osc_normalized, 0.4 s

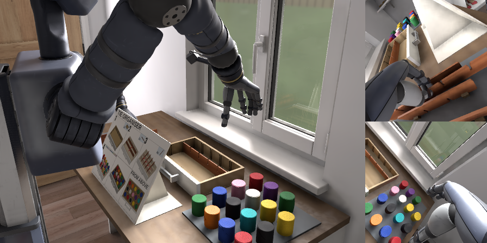R 491 -145 407, 0 0 -100, 87 50 0, 96, tips 15 -12 123, 21 106 124, 4 106 125, -13 107 122, -28 104 102. L 318 575 66, 3 -11 -99, -26 96 -11, 0, tips 15 -41 124, 23 -53 125, 7 -54 124, -10 -41 57, -21 -40 52. Camera 47 -913 753, 32 87 -38, 93 -36 -2

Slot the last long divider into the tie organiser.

[0.000, 0.000, 0.000, 0.000, 0.000, 0.000, -1.00, 0.000, 0.000, 0.000, 0.000, 0.000, 0.000, 0.000, 0.000, 0.000, 0.000, 0.000, 0.000, 0.000, 0.000, 0.000, 0.034, 0.001, 0.199, 0.000, 0.000, 0.000, 1.00, 0.000, 0.000, 0.000, 0.000, 0.000, 0.000, 0.000, 0.000, 0.000, 0.001, -0.006, -0.008, 0.000, 0.000, 0.000]
